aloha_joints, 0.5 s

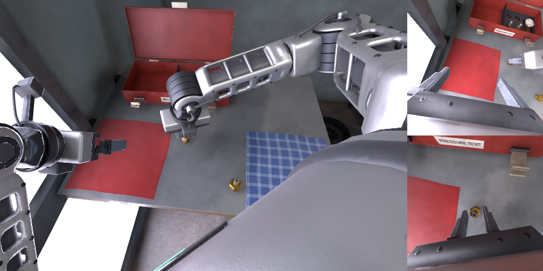R joints 67 47 -94 116 -129 79 -89, 408 -179 42, 25 -7 -97, -29 -96 0, 32. L joints 19 4 -29 125 17 -104 2, 416 31 153, 45 -35 -82, -61 -79 0, 110. Torso joints 460. Base. Head -33 55. Camera 101 -39 502, 48 -31 -82, -54 -84 0
[0.334, 0.062, -0.499, 2.189, 0.294, -1.820, 0.032, 1.00, 1.168, 0.814, -1.634, 2.020, -2.249, 1.376, -1.545, 0.29, 0.460, 0.000, 0.000, 0.000, -0.576, 0.959]

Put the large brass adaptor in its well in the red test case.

[0.334, 0.062, -0.499, 2.189, 0.294, -1.820, 0.032, 1.00, 1.170, 0.811, -1.634, 2.018, -2.246, 1.381, -1.546, 0.19, 0.460, 0.000, 0.000, 0.000, -0.575, 0.959]
